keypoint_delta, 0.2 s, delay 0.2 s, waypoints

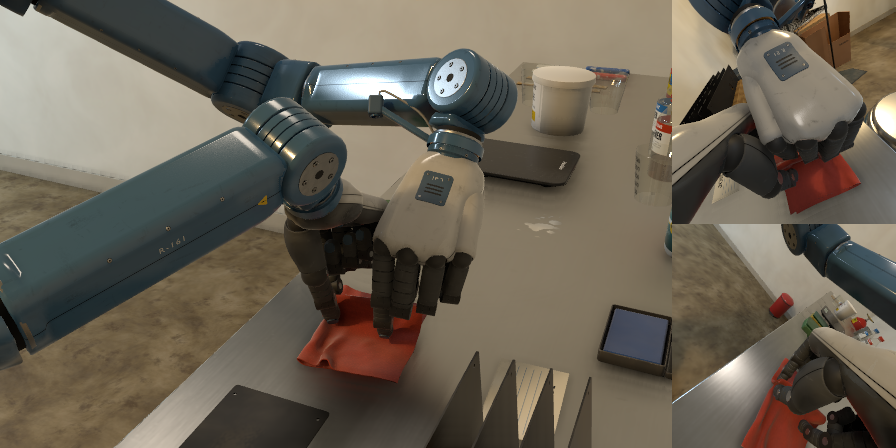R -7 506 800, 13 99 -3, 20 1 98, 0, tips 21 56 175, 23 77 176, 10 64 89, -14 62 79, -31 60 72. L 66 498 771, -12 99 6, 35 -1 94, 16, tips 21 -40 177, 22 -94 178, 9 -62 105, -14 -57 94, -31 -55 84. Camera 530, 0 44 90, 100 1 0

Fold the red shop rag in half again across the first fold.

R500500500500499499500499499t502513495i502488495m500500500r500500499l501500500 L500502501498501493503501506t500495500i500505500m500500500r500500499l500500499
